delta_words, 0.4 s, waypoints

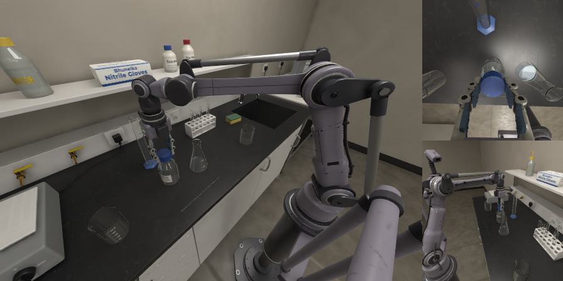R -169 349 368, -2 100 2, 72 0 70, 45. Camera 499, 0 62 79, 100 0 0

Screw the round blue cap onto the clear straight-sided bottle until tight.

R down 2 tipnear 1 tipright 1 close 10
